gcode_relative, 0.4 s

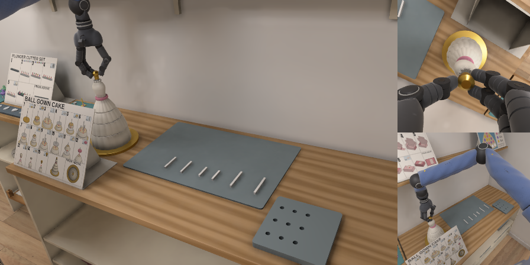R 800 9 333, 1 1 -100, -43 90 0, 17, tips 0 -20 175, 15 22 177, -15 18 176. Base. Camera -150 -1113 788, 72 49 -49, 52 -85 -10

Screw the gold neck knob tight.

G91 G1 X-3.5 Y-0.7 Z0.2 A0.3 B0.1 C-41.6 S2.2
